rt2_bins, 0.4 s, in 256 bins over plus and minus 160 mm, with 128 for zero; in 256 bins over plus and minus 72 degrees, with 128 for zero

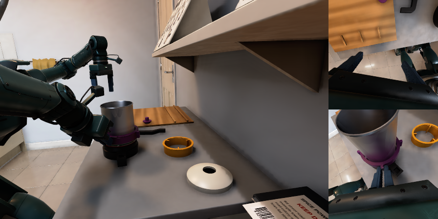R 376 -24 72, 31 63 -71, 90 -44 0, 7. L 328 343 167, 0 0 -100, -42 -91 0, 110. Base. Camera 470 -549 286, 14 96 -25, 99 -16 -4

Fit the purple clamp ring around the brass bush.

0 128 128 124 128 128 128 255 128 128 128 128 128 128 0 128 128 128
